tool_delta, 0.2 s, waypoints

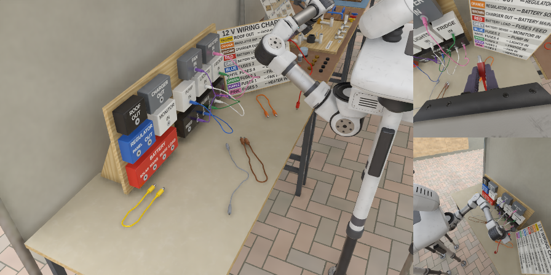R 329 676 1583, -50 77 38, 60 0 80, 16. Base. Camera 1051, -3 61 79, 100 4 0

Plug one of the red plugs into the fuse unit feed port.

R515484486491504511485 B500500500
